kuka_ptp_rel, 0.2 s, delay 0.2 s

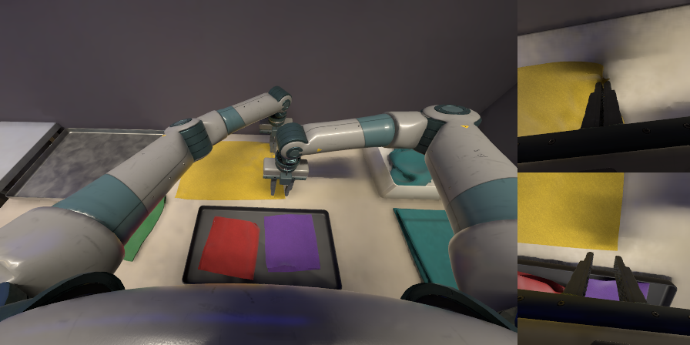R joints 77 27 -97 123 -108 85 -82, 450 -65 68, 0 2 -100, -1 -100 -2, 38. L joints 67 -1 -75 53 62 -88 52, 701 -47 14, 0 2 -100, -1 -100 -2, 3. Torso joints 745. Base. Camera 128 1 659, 56 2 -83, 3 -100 0

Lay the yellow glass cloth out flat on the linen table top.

L: PTP_REL {A1 1.40, A2 -0.45, A3 -0.37, A4 0.54, A5 -0.14, A6 -3.02, A7 0.95}
L: GRIP(0.5)
